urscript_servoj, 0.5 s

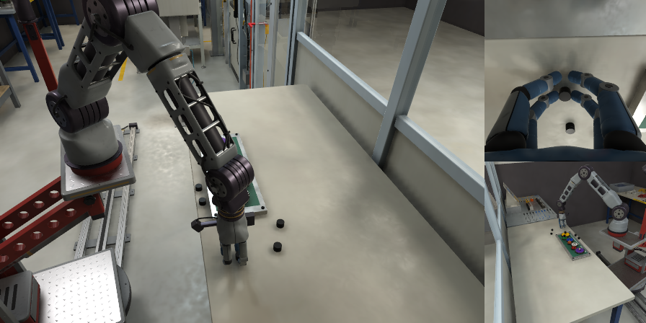R joints 61 41 103 0 36 -139, 544 -494 871, 0 0 -100, 21 98 0, 8, tips 19 -12 145, 18 12 145, -18 16 146, -18 -18 146. Torso joints 430. Base. Camera 358 -970 1548, 33 73 -60, 91 -41 0
servoj([1.0686, 0.7172, 1.7957, -0.0012, 0.6262, -2.4219])
rq_move(238)
set_thumb([0.019, -0.012, 0.145])
set_index([0.018, 0.012, 0.145])
set_middle([-0.018, 0.016, 0.146])
set_ring([-0.018, -0.018, 0.146])
set_torso([0.430])
set_base([0.000, 0.000, 0.0000])

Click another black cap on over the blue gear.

servoj([0.9929, 0.5616, 1.9013, -0.0015, 0.6764, -2.3463])
rq_move(226)
set_thumb([0.019, -0.015, 0.147])
set_index([0.018, 0.014, 0.146])
set_middle([-0.018, 0.013, 0.146])
set_ring([-0.018, -0.012, 0.146])
set_base([0.000, 0.000, 0.0001])
